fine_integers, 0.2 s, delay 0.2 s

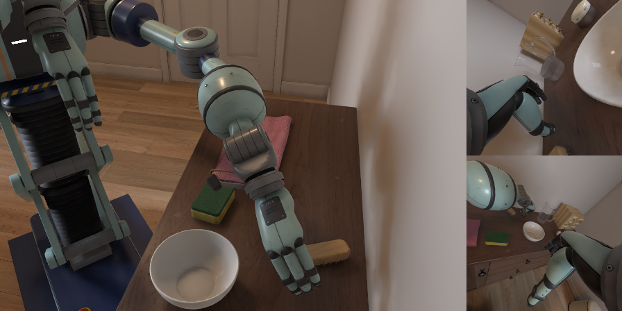R 451 46 1046, 0 0 -100, 100 0 0, 96, tips 15 -12 123, 21 106 124, 4 106 125, -13 107 122. L 848 237 870, 36 30 -88, -85 49 -18, 54, tips 15 -12 124, 21 -81 125, 4 -81 125, -12 -81 122. Camera 1125 -66 1418, -66 43 -61, 54 84 0
45135,4632,104552,-22206,-22213,-3,9600,1492,-1201,12307,2112,10563,12425,394,10632,12533,-1256,10667,12163,84820,23701,87025,-13809,22666,962,5385,1496,-1229,12417,2081,-8106,12528,367,-8123,12538,-1240,-8131,12181

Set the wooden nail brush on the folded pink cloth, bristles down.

45116,4635,104557,-22208,-22213,-14,9600,1492,-1200,12307,2112,10562,12425,393,10631,12533,-1256,10666,12164,83245,28076,86914,-15673,22621,1663,5359,1502,-1301,12417,2075,-8039,12528,369,-8131,12537,-1237,-8098,12182
